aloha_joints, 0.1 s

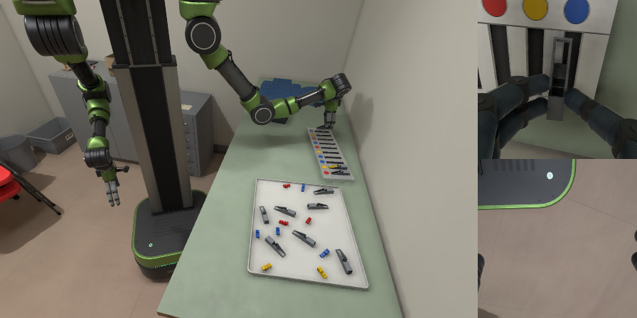R joints -3 -46 121 0 -105 -2, 116 -214 652, 15 3 -99, 98 9 15, 126, tips 0 -75 146, 12 74 147, -12 74 147. L joints 83 32 82 -36 -100 -110, 98 811 879, 7 6 -100, -95 31 -5, 10, tips 0 14 145, 12 -14 147, -12 -14 146. Torso joints 557. Base. Camera 1002 104 1476, -76 22 -62, 25 97 3
[1.447, 0.556, 1.437, -0.630, -1.739, -1.919, 0.08, 0.000, 0.014, 0.145, 0.012, -0.014, 0.147, -0.012, -0.014, 0.146, -0.061, -0.811, 2.104, 0.002, -1.841, -0.037, 1.00, 0.000, -0.075, 0.146, 0.012, 0.074, 0.147, -0.012, 0.074, 0.147, 0.557, 0.000, 0.000, 0.000]

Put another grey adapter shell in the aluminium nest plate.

[1.449, 0.555, 1.420, -0.631, -1.719, -1.904, 0.00, 0.000, 0.005, 0.142, 0.012, -0.007, 0.144, -0.012, -0.007, 0.144, -0.061, -0.811, 2.104, 0.002, -1.841, -0.037, 1.00, 0.000, -0.075, 0.146, 0.012, 0.074, 0.147, -0.012, 0.074, 0.147, 0.557, 0.000, 0.000, 0.000]
